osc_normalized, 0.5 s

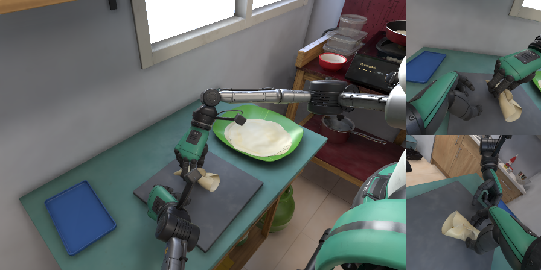R 508 48 36, -1 4 -100, -24 97 4, 30, tips 15 25 124, 24 70 125, 6 70 125, -10 41 59, -21 40 54. L 485 139 43, 16 -69 -71, -97 -23 0, 24, tips 15 -19 125, 15 -74 125, 6 -43 74, -10 -40 66, -22 -39 60. Base. Camera 150 411 611, 51 -57 -65, -74 -67 0

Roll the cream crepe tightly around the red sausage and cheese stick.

[-0.001, -0.011, 0.012, 0.170, 0.042, -0.012, 0.67, 0.000, 0.000, 0.000, 0.000, 0.000, 0.000, 0.000, 0.000, 0.000, 0.000, 0.000, 0.000, 0.000, 0.000, 0.000, 0.000, 0.000, 0.000, 0.000, 0.000, 0.000, 0.50, 0.000, 0.000, 0.000, 0.000, 0.000, 0.000, 0.000, 0.000, 0.000, 0.000, 0.000, 0.000, 0.000, 0.000, 0.000, 0.000, 0.000, 0.000]
